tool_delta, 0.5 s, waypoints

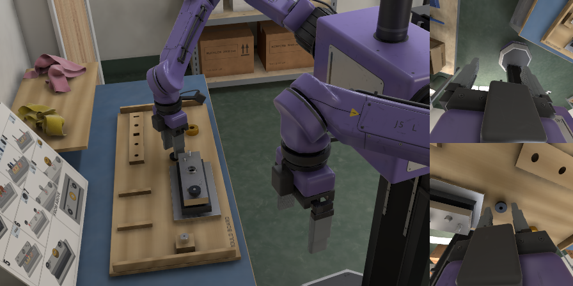R -149 789 1123, 0 100 0, -59 0 80, 44. L 107 568 593, 0 100 0, -35 0 94, 94. Base. Camera 837, -3 57 82, 100 5 0

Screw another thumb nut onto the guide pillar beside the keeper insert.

R500499515500500489500 L500500500 B500500500
